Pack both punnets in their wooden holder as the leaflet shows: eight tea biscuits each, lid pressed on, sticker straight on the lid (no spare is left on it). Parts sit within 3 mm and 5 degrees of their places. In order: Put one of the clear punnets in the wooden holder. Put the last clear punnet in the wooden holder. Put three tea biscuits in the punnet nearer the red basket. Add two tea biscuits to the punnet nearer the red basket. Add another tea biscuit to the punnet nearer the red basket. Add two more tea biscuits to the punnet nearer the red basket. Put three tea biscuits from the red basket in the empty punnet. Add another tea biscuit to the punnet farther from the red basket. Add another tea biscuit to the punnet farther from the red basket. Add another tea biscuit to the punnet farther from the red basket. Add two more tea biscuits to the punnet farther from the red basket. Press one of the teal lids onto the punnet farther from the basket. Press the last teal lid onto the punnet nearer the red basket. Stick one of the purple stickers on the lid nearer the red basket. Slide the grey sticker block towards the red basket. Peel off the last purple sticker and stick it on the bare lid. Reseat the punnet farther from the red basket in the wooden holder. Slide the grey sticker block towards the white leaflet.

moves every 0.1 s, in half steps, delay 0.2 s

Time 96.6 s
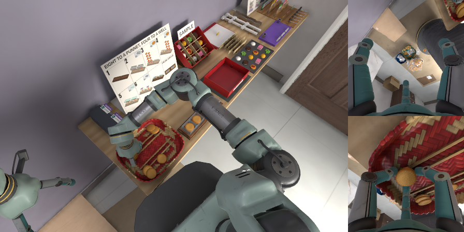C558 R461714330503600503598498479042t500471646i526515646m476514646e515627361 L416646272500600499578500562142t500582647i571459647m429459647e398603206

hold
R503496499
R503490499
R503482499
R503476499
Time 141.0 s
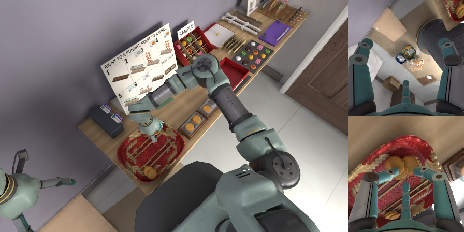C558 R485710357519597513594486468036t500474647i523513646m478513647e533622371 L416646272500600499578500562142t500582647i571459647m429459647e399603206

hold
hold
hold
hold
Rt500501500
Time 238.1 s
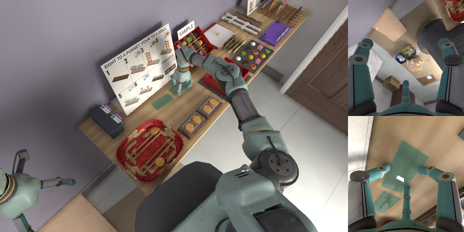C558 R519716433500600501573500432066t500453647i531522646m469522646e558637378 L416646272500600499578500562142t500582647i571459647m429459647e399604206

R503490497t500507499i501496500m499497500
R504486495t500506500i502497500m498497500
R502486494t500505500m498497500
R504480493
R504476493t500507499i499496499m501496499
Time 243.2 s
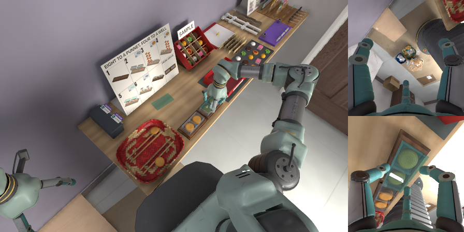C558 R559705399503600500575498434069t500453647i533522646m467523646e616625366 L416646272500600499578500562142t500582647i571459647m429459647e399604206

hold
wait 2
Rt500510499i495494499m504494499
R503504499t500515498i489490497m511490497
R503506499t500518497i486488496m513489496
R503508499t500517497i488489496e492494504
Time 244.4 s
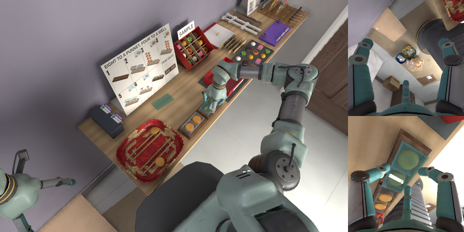C558 R559706399503600500576498434066t500453647i530523646m469523646e616625367 L416646272500600499578500562142t500582647i571459647m429459647e399604206

R503508499t500512498i494492498m506492498
Rt500514497i492490497m508491497
Rt500514498m507491498
Rt500513498i495492498m505492499
Rt500512498i497492499m503493499
Rt500511498i498492499
Rt500511499m502493500
Rt500508500i498495500m502495500
Rt500503500i499498500m501498500
R503504499t500499500i501500500m500500499
Ri500500499
R503502499i500499500
R501500498t500501500m500499500
R501498498i503496502m497496502
R501496498t500505500i499493500m501494501
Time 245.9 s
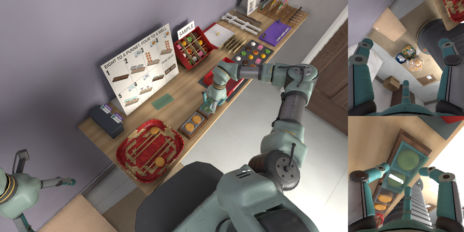C558 R560707399503600500575498434068t500451647i530523645m469524645e616625367 L416646272500600499578500562142t500582647i571459647m429459647e399604206

Rt500509499i494491498m507492499
R500498500i493493498
Rt500505500i499496500m501496500
Rt500502500i504498501m496498501
hold
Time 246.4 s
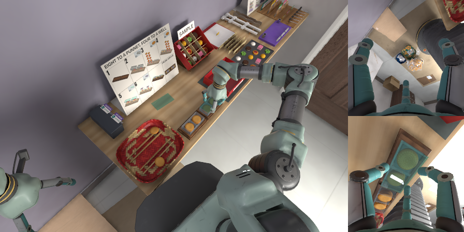C558 R560706398503600500575498434066t500451647i530521646m470521646e616625367 L416646272500600499578500562142t500582647i571459647m429459647e399604206

Rt500501500i503498500m497498500
Rt500503500i501497500m499497500
Rt500504499i499496499m501496499
Rt500506499i497495499m503495499
hold
R500502500i499495500
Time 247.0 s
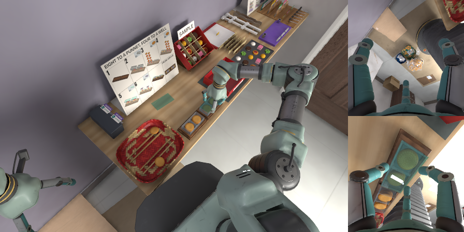C558 R560706399503600500575498434067t500451647i531521646m468522646e616625367 L416646272500600499578500562142t500582647i571459647m429459647e399604206

R500504500t500504500i500497500m501497500
Rt500501500i500499500m500499500
Rt500499500i501500500m499500500
Rt500498500i502501500m498501500
Rt500496500i503501500m497501500
Rt500495500i505501500m496501500
Rt500488500i519507500m482507500
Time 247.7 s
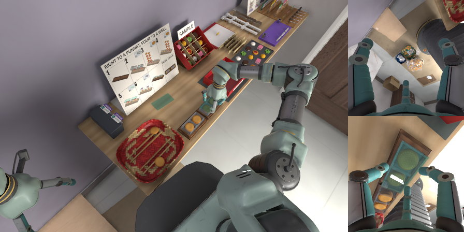C558 R559706399503600500575498434070t500450647i531523646m468523646e616625367 L416646272500600499578500562142t500582647i571459647m429459647e399604206

Rt500491500i523508500m478508500
Rt500496500m482506500
Rt500502500i506502500m494501500
Ri499499500m501499500
Ri497498500
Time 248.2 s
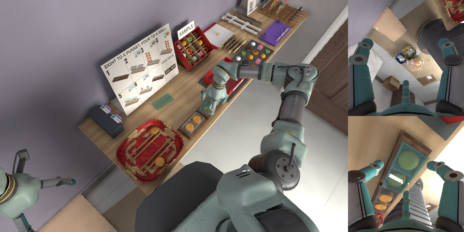C558 R559706399503600500576498434105t500439647i552530647m448530647e616625367 L416646272500600499578500562142t500582647i571459647m429459647e399604206

Rm502499500
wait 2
R503494499
R503484499
R501466498
R494452498
R470450501500502500500
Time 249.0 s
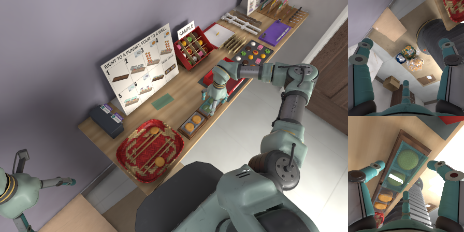C558 R560706399503600500576498435101t500442647i551529646m449529647e616625367 L416646272500600499578500562142t500582647i571459647m429459647e399604206

R444456505500504500500
R415472509500508500500
R396486511501508503500
R387498512501510503500
R383504511501510503500
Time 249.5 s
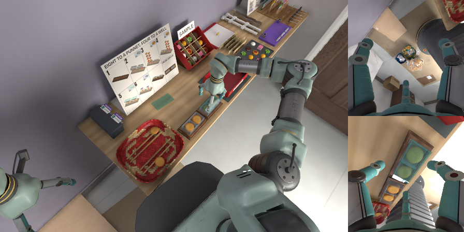C558 R550697400502600500574498433101t500442647i551529646m449529647e608621370 L416646272500600499578500562142t500582647i571459647m429459647e399604206

R383504511501510503500
R384504509501510503500e386492529
R382504508501510503500e383496524
R383506511501510503500
R383514511501510503500
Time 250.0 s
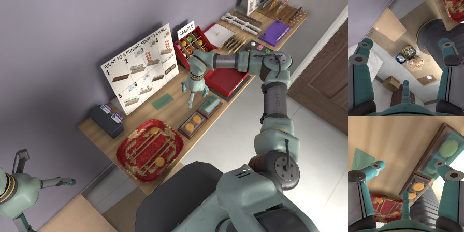C558 R527697402501600500569499428101t500442647i551529646m449529647e587620377 L416646272500600499578500562142t500582647i571459647m429459647e399604206

R388526510501510503500
R400540512
R413548510
R434550508
R452546506
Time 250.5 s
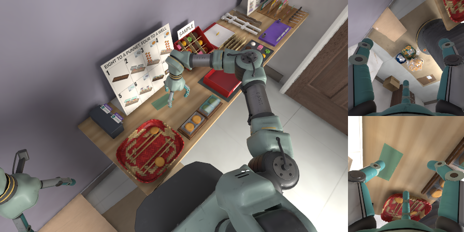C558 R505701405501600501564500424101t500442647i551529646m449529647e565624379 L416646272500600499578500562142t500582647i571459647m429459647e399604206

R472538503
R482532503
R491528501500500500500
R496528501
R501528498
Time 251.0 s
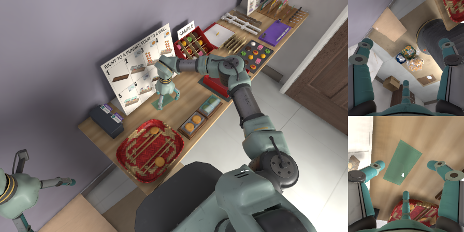C558 R496709406500600501564500423101t500442647i551529646m449529647e557629378 L416646272500600499578500562142t500582647i571459647m429459647e399604206

R503528499
R503524499
R503522499
R503516499
hold
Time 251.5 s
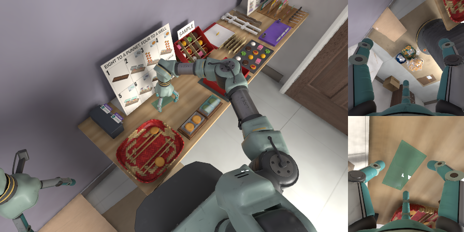C558 R496714406500600500564500423101t500442647i551529646m449529647e556632378 L416646272500600499578500562142t500582647i571459647m429459647e399604206

hold
hold
Rt500503500i496498500m504498500
Rt500510500i489494500m510494500
Rt500510500i489494500m510494500
Rt500508500i490494500m510494500
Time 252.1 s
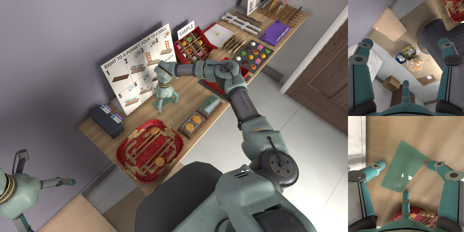C558 R496715406500600500564500423097t500443647i549528646m451528647e556633378 L416646272500600499578500562142t500582647i571459647m429459647e399604206

Rt500505500i496497500m504498500
Rt500499500i499499500m501500500
Rt500505499i494496499m506496499
Rt500510498i487492497m513492497
Rt500514498i483490496m517490496
Rm513491497
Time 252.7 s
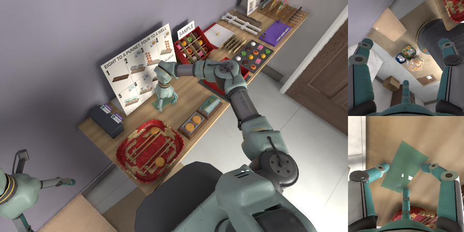C558 R496715406500600500564500423075t500452647i538523646m462523646e556633378 L416646272500600499578500562142t500582647i571459647m429459647e399604206

Rt500517497i486489496m514490496
Rt500515498i491491498m509492498
Rt500511499i496494500m504494500
Rt500508499i501496500m499496500
Rt500506500i503497501m497497501
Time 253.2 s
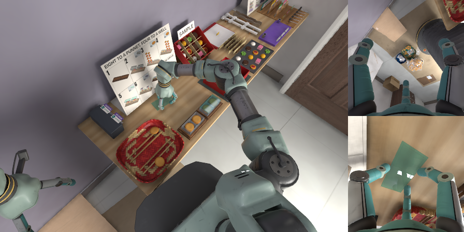C558 R496715406500600501564500423061t500453646i527520645m472520645e556633378 L416646272500600499578500562142t500582647i571459647m429459647e399604206

Rt500505500i503498501m496498501
Rt500503500i506500501m494500501
Rt500499500i512503502m488503502
Rt500496500i516505502m485505502
Ri515505501m485504501
Rt500497500i512503500m489503500
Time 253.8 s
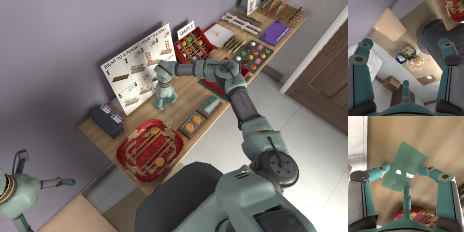C558 R496715406501600500564500423074t500451647i536523647m464523647e556633378 L416646272500600499578500562142t500582647i571459647m429459647e399604206

Rt500499500i506501500m495501500
Ri501500500
Rm501500500
hold
R503504499
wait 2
Rt500504500i496498500m504498500
Rt500505500
Rt500505500i496498500
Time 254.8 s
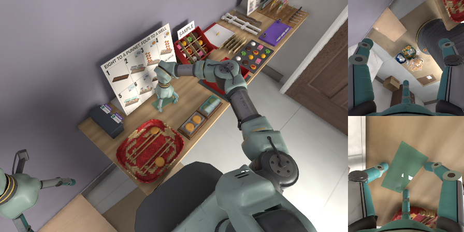C558 R496716406500600500564500423086t500449647i545526647m455526647e556633378 L416646272500600499578500562142t500582647i571459647m429459647e399604206

Rt500504500i496498500m504498500
Rt500499500i496497500m504498500
Rt500499500m501500500
Rt500502500i498499500m502499500
Rt500507499i494497499m506496499
Rt500508499i493496499m508495499
Ri493495499
Rt500507499
hold
R503498499
R503492499
R503484499
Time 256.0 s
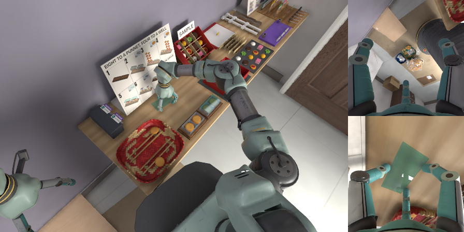C558 R496716406501600500564500423076t500454647i539524646m461524646e556633378 L416646272500600499578500562142t500582647i571459647m429459647e399604206

R503478497
R506472494
R509468490i495494499m504495499
R511470491
R511474493
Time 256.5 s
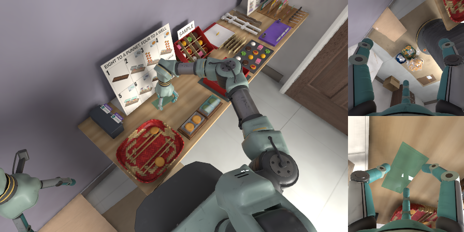C558 R496712406500600501564500423076t500454647i539524646m461524646e557631378 L416646272500600499578500562142t500582647i571459647m429459647e399604206

hold
hold
hold
hold
R506496496
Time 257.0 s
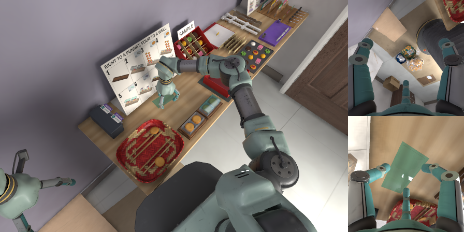C558 R498708405500600501564500423076t500453647i539523646m461523646e559628378 L416646272500600499578500562142t500582647i571459647m429459647e399604206

R511492491500498500500i496494500m503495500
R520482483
R529474476500496500500
R538468466500494500500
R548464456500492500500
R556466451500492500500
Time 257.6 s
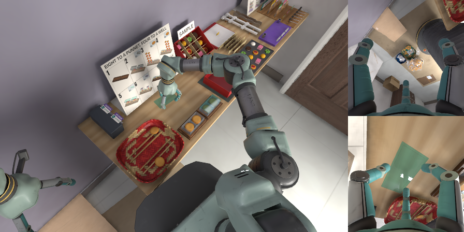C558 R501705402501600501565500424076t500453647i539523647m461523646e563626379 L416646272500600499578500562142t500582647i571459647m429459647e399604206

R564472445500492500500
R567480442500490500500
R568488438500490500500
R569494436498490499500
R569498436498490499500
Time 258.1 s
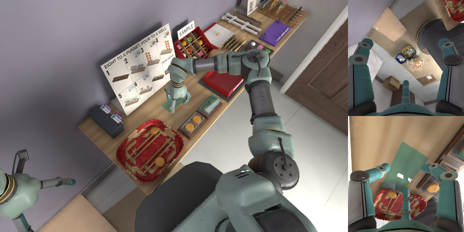C558 R513699391500600501570501429076t500453647i539523647m461523646e579620378 L416646272500600499578500562142t500582647i571459647m429459647e399604206

R569502436500490500500
R568504438500492500500i497494499m502494499
R564510439500492500500
R560516444
R551522451e544506489
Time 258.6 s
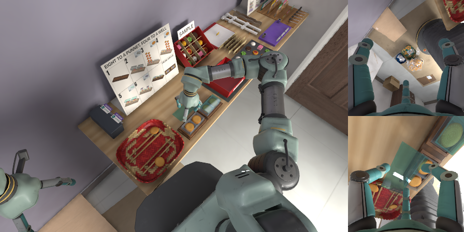C558 R526699379500600501575501433076t500453647i539523647m461523646e593621376 L416646272500600499578500562142t500582647i571459647m429459647e399604206

R544526462e530508491
R532524472e521506494
R523520480
R514514488
hold
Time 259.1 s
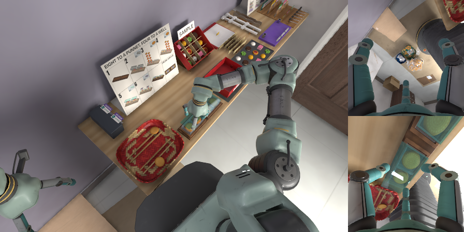C558 R534703372500600501576501434076t500453647i539523646m461522646e601622374 L416646272500600499578500562142t500582647i571459647m429459647e399603206

hold
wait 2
R501504496
R501506496500498500500
R502508494
R503508497
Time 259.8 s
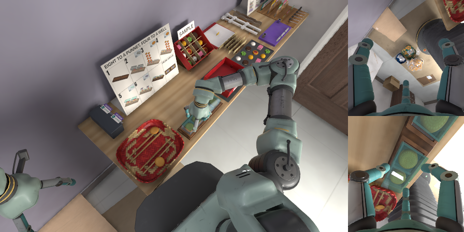C558 R535704371500600501576500435076t500453647i539523646m461522646e601623373 L416646272500600499578500562142t500582647i571459647m429459647e399603206

R503508497
R503508499
R503510499
R501510498
R501510498
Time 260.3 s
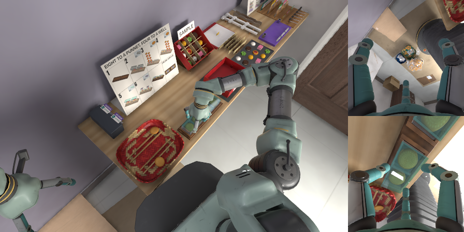C558 R535705371500600501576500435076t500453647i539523646m461522646e601624374 L416646272500600499578500562142t500582647i571459647m429459647e399603206

R501508498
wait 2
R503504499t500512499i495492499m505493500
Rt500518497i485486496m515487497
Rt500526494i476481491m524482492
Rt500527493
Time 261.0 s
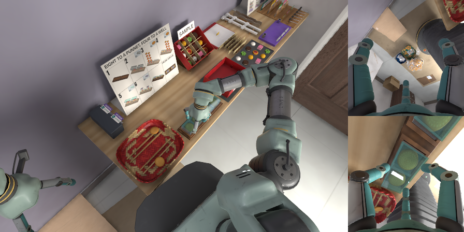C558 R535706371500600501576500435075t500453647i539523646m461522646e601624374 L416646272500600499578500562142t500582647i571459647m429459647e399603206

R501504498t500526494i480487493m520487493
R501504498t500520496i494491498m506491498
R503506499t500515498i501493500m499493500
Rt500510498i508494501m492494501
R503508499t500508499i510495501m490496501
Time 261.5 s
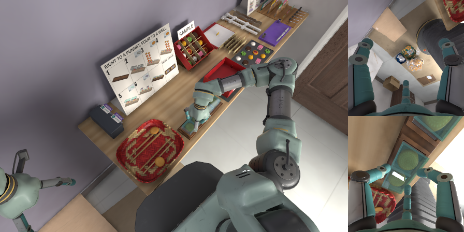C558 R535707371500600501576500435058t500455646i525520644m474520644e601624374 L416646272500600499578500562142t500582647i571459647m429459647e399603206

R503508499t500506499i510497501m489498501
R503510499t500506499i510498501
Rt500507499i506497501m494497500
Rt500513498i499493499m502493499
Rt500517497i490488497m510488497
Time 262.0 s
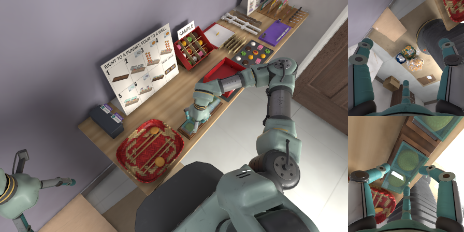C558 R535707371500600501576501435068t500453646i533521645m466522646e601625374 L416646272500600499578500562142t500582647i571459647m429459647e399603206

Rt500521496i485485495m515485495
Ri488486496m512486496
Rt500519497i493487497m508487497
Rt500516497i497489498m504489498
Rt500515498i499491499m501491499
Rt500514498i501492499m500492499
Rt500513498m500492499
Rt500510499i499495500m502495500
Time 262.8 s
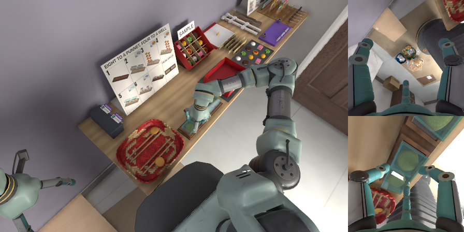C558 R535707371500600501576501435066t500453646i532521645m468521645e601625374 L416646272500600499578500562142t500582647i571459647m429459647e399603206

R501504498t500503500i499498500m501498500
Rt500499500i500501500m499500500
Rt500498500i501500500m498500500
R503502499t500497500i503501500m497501500
R503498499t500496500i504501500m496502500
R501492498t500505500i505500501m495500501
R501492498t500505500
Rm498499501
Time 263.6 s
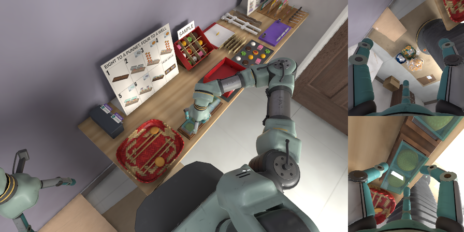C558 R535707370500600501576500435074t500449646i536523646m464523646e601625374 L416646272500600499578500562142t500582647i571459647m429459647e399603206

Rt500501500i496496500m504496500
Rt500505500i492494499m509494499
hold
Rt500508499
Rt500507499m504496499
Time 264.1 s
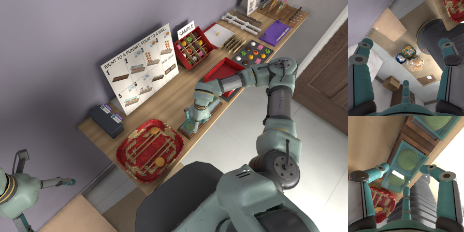C558 R535706370500600501576500435070t500451647i534521646m466521647e601624374 L416646272500600499578500562142t500582647i571459647m429459647e399603206

Rt500506499i497496499m503497499
Rt500505499i498496499m501497499
Rt500504500i499497500m500498500
Rt500503500i500497500
Rt500504500i499496500m501497500
Rt500506499i497495499m503496499
Rt500507500i495494499m505495499
hold
Ri496495499m503496499
R500498500t500506499i498495499m502496499
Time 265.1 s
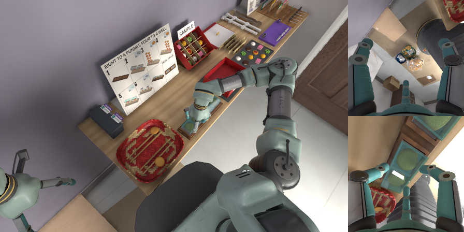C558 R535706370500600501576500435070t500451647i534521646m466521646e601624374 L416646272500600499578500562142t500582647i571459647m429459647e399603206

Rt500505499i499496499m501497499
hold
R501498498m501497500
Rt500507499i497494499m502495499
Rt500508499i496493499m504495499
